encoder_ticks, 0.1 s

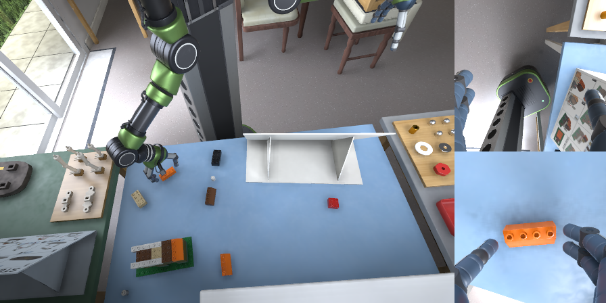R joints 85 -13 73 4 -100 6, 103 -381 33, 0 0 -100, -3 -100 0, 76, tips 0 -47 146, 12 46 147, -12 46 147. L joints 54 -7 119 42 -107 105, 328 441 329, 0 0 -100, 82 -58 0, 126, tips 0 75 145, 12 -74 147, -12 -74 147. Torso joints 831. Base. Camera 634 -374 863, -46 24 -86, 60 79 -10
3014,1903,2877,2097,909,2118,76,0,-47,146,12,46,147,-12,46,147,2664,1968,3407,2528,835,3247,126,0,75,145,12,-74,147,-12,-74,147,831,0,0,2048

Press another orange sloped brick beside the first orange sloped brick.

3014,1912,2855,2097,922,2116,77,0,-48,146,12,47,147,-12,47,147,2664,1968,3407,2528,835,3247,126,0,75,145,12,-74,147,-12,-74,147,831,0,0,2048
